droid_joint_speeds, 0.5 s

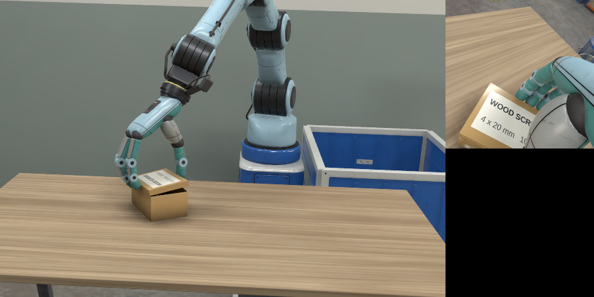R joints -74 25 23 67 -26 39 65, 512 791 810, -16 9 -98, 87 49 -10, 80, tips 18 7 148, 25 105 149, 5 105 149, -15 105 145, -33 102 130. Camera 330 1950 1202, 4 -96 -27, -100 -5 3

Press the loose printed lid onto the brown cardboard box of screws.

[-0.08, -0.01, 0.06, -0.01, -0.33, 0.02, 0.26, 0.43, 0.000, 0.000, 0.000, 0.000, 0.000, 0.000, 0.000, 0.000, 0.000, 0.000, 0.000, 0.000, 0.000, 0.000, 0.000]
